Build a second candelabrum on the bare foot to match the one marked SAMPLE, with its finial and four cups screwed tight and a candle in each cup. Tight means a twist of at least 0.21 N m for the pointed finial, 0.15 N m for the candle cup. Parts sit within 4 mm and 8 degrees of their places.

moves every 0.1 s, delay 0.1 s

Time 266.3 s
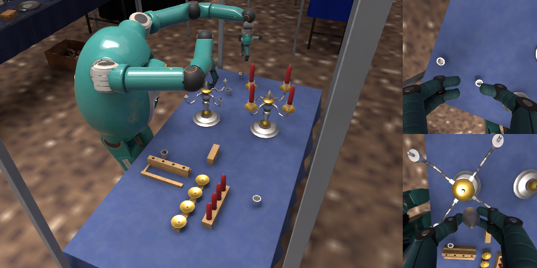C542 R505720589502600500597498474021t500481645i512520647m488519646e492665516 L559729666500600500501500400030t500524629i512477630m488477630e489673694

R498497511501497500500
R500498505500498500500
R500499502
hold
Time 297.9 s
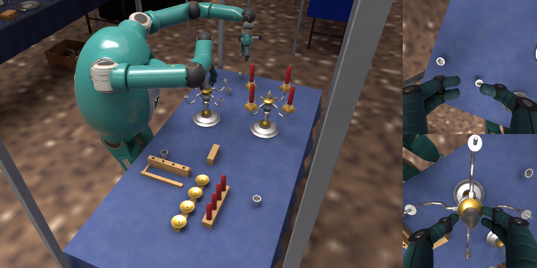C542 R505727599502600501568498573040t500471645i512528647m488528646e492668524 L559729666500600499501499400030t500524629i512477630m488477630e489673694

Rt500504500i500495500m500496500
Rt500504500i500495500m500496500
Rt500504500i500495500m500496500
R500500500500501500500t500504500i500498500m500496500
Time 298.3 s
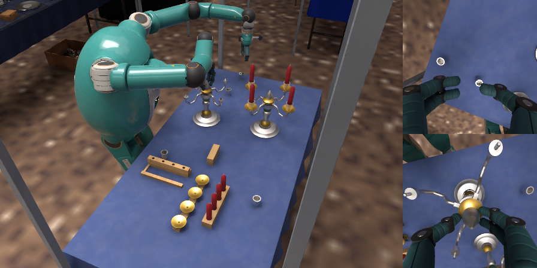C542 R505727599502600501554498584031t500476645i512523647m488523646e492668524 L559729666500600499501499400030t500524629i512477630m488477630e489673694

Rt500504500i500500499m500496500
R499500499500501500500t500499500m500496500
R499500499500513500500t500504498i500495498m500497499
R499500500501535500500t500516494i500484496m500487496
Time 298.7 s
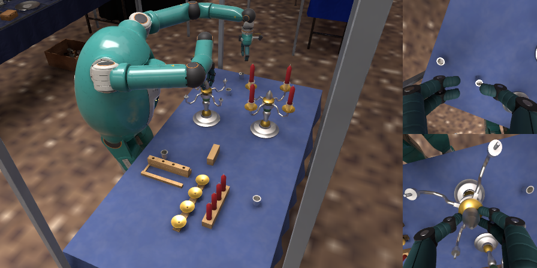C542 R505727599502600501555498584026t500478645i512523647m488521647e492668524 L559729666500600499501499400030t500524629i512477630m488477630e489673694

R499500500501549500500t500526488i500477492m500479492
R499500500501554500500t500528486i500476491m500477490
R499500500501555501500t500529485i500475490m500477490
R499500501501554501500m500477490
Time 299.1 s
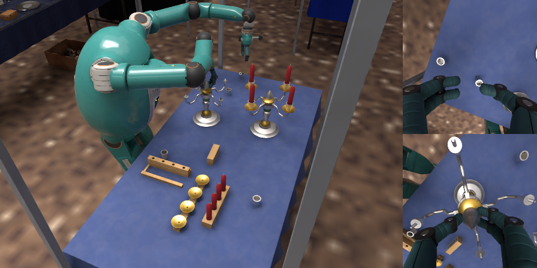C542 R505727599502600501594498534021t500481644i512520646m488519646e492668524 L559729666500600499501499400030t500524629i512477630m488477630e489673694

R499500501501554501500
R499500501501555500500e500504500
R499500501501555500500
R500500501502555501500
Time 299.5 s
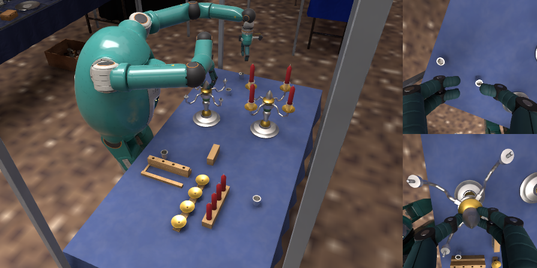C542 R504727599502600500589498455021t500481644i512520646m488518646e492668525 L559729666500600499501499400030t500524629i512477630m488477630e489673694

R500501501502554501500
R500501501501554501500
R501500501501555501500
R501501501501554500500
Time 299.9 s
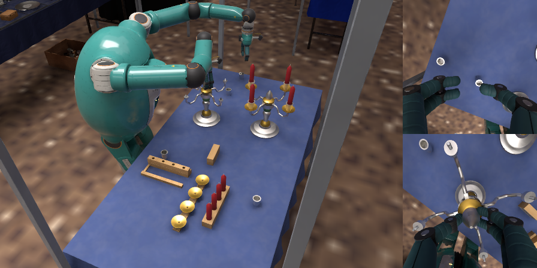C542 R505728600502600501528500404021t500481644i512520646m488518646e492669525 L559729666500600499501499400030t500524629i512477630m488477630e489673694

R501501500502555500500
R501500500502555500500
R501500500502555501500
R501500500502554501500
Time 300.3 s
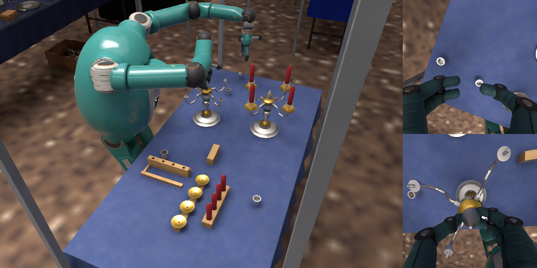C542 R505728600502600501449502414021t500481644i512520646m488518646e492669526 L559729666500600499501499400030t500524629i512477630m488477630e489673694

R501500499501554500500
R501500499501554500500
R501500499501555500500
R501500499502555500500
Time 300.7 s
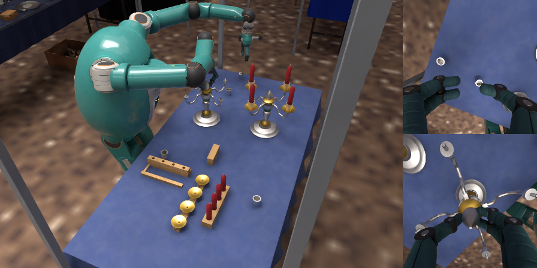C542 R506728600502600501403502477021t500481644i512520646m488518646e493669526 L559729666500600499501499400030t500524629i512477630m488477630e489673694

R501501498502554500500
R500500498501554500500
R500500498501555500500
R499500498501555500500
